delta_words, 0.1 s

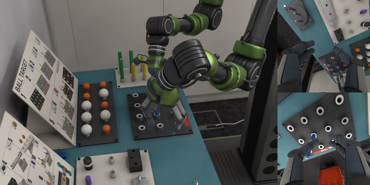R 36 746 1041, -1 100 -1, 24 1 97, 26, tips 0 -22 145, 12 21 146, -12 21 146. L 43 637 723, 0 100 0, -90 0 44, 48, tips 0 33 146, 12 -32 147, -12 -32 147. Base. Camera 843, -2 59 81, 100 4 0

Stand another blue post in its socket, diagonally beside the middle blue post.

R left 1 up 1 away 68 tipaway 0 open 1t500500500i500501500 L away 1 tipaway 0 open 1t500500500i500500500m500500500 B500500500
